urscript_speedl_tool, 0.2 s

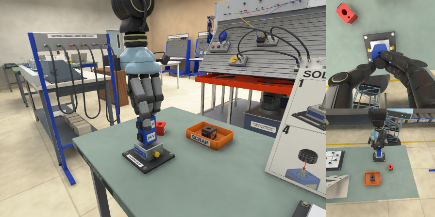R -70 172 489, 0 100 0, 52 0 -85, 19, tips 0 -22 175, 30 10 177, 0 20 177, -30 96 176. Camera 1135, -1 33 95, 100 4 0

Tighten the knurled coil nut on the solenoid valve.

speedl(in_tool([0.001, -0.007, 0.000, 0.00, 0.01, 0.71]), a=5)
rq_move(248)
set_thumb([0.000, 0.000, 0.000])
set_index([0.000, 0.000, 0.000])
set_middle([0.000, 0.000, 0.000])
set_ring([0.000, 0.000, 0.000])
